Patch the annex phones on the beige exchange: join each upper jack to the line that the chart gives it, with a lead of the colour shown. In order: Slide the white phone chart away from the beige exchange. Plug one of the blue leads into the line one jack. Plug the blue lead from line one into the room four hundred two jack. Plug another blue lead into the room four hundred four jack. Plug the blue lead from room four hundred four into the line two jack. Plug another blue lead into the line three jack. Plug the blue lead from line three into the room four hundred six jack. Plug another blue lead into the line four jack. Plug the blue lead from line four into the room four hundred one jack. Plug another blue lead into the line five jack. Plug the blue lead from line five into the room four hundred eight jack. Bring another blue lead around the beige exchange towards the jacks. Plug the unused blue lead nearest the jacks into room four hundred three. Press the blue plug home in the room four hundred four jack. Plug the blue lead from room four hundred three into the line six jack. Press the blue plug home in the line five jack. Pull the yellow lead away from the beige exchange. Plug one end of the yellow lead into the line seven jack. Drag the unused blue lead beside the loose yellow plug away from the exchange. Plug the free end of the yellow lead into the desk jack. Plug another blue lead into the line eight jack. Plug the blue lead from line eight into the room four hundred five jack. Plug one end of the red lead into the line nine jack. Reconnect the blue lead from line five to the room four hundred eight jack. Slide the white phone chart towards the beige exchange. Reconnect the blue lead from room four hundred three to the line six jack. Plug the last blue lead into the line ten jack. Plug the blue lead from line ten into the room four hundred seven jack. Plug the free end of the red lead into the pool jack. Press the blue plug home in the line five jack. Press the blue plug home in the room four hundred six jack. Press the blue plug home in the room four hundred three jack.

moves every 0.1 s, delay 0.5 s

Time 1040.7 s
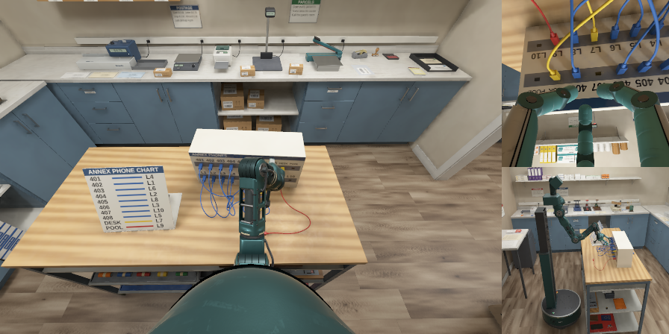C551 R518654369503567574420457543028t500478653i522513653m483510653e502644279 E500550

R477502501499483502500t500497500
R478502500499483502500
R479502500499482502500
R479500500500482502500
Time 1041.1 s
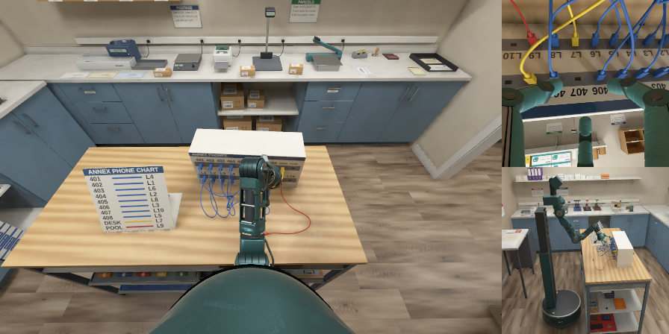C551 R510655370486570570414456527069t500456652i537521653m464521653e502644279 E500550

R478499499500482503500
R477499498501482503500
R477499498501483502500
R476499497501483502500
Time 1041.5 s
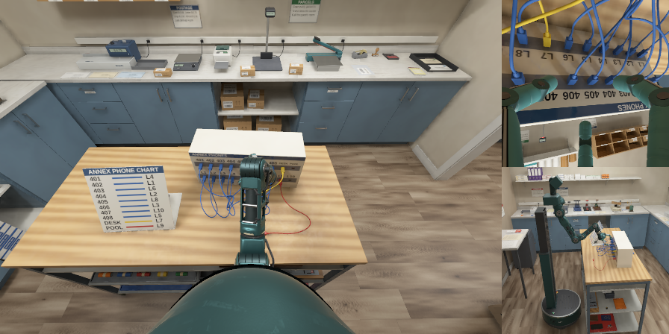C551 R500656370468570563411454506080t500452652i542524653m458524653e503644279 E500550

R476498497501482503500
R476498497502482503500
R477497498502483503500
R477497497502483503500
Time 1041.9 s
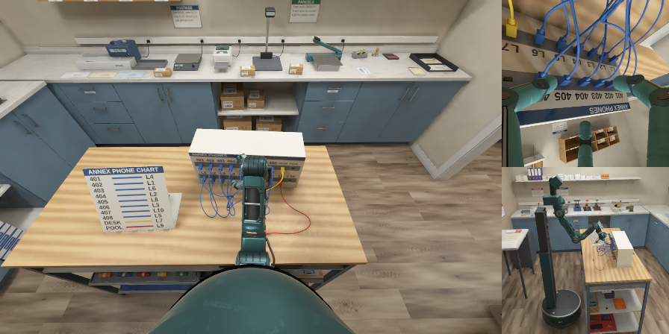C551 R490656369450569553414451483080t500452652i542524653m458524653e503644280 E500550

R477497497503483504500
R476498497503483504500
R475498496503483504500
R474499495503483505500
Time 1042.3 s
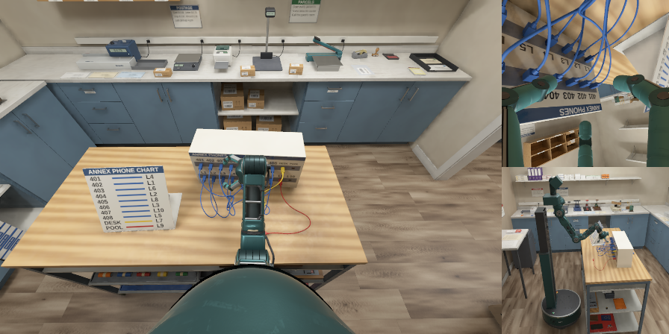C551 R480655367436566540423449462080t500452652i542524653m458524653e503643281 E500550

R473500495504483506500
R473501496504484506500
R473501497504485507500
R473502497504485508500
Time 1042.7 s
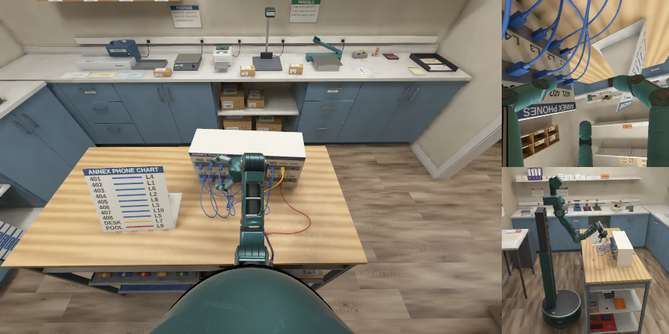C551 R470654366425561525438447443080t500451652i542524653m458524653e502642283 E500550

R472503497505485508500
R470505497505486509500
R468507497505488511500
R467509497505490513500
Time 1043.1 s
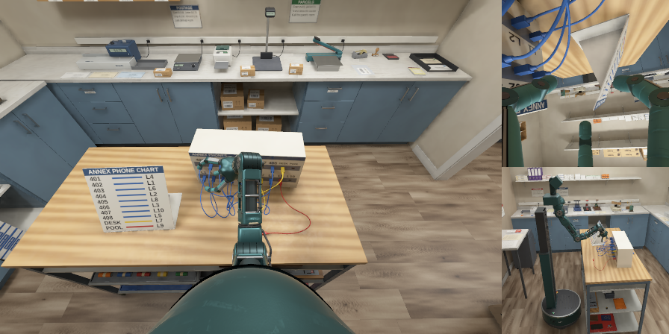C551 R458654363416554509458446427080t500451652i542524653m458524653e501641285 E500550

R465511497505491514500
R469512499504494513500
R477511500502497510500
R488508500501500506500
